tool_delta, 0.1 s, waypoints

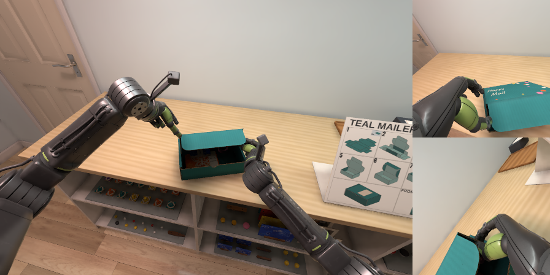R 136 475 510, -49 27 83, 87 25 44, 0, tips 18 41 122, 23 54 125, 10 57 124, -10 43 55, -22 42 51. L -99 367 462, 44 89 8, 35 -9 -93, 54, tips 15 -13 125, 23 -81 125, 7 -82 125, -10 -40 66, -21 -39 60. Base. Head 0 41. Camera 1448, 0 66 75, 100 0 0

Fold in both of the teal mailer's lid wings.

R500500500501499501500t504527485i498492497m495484492r500499501l500500500 L522498510492483511506t500503500i500497500m500497500r500500500l500500499 B500500500 E501500
